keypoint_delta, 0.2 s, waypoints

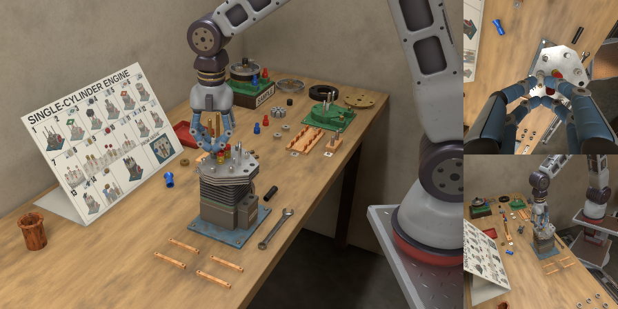R -43 540 945, 0 100 0, 100 0 -9, 9, tips 19 -12 146, 18 12 147, -18 7 145, -18 -7 145. Base. Camera 761, 0 52 86, 100 0 0

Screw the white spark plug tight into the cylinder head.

R506500500496500489503500512t500500500i500501500m500501500r500499500
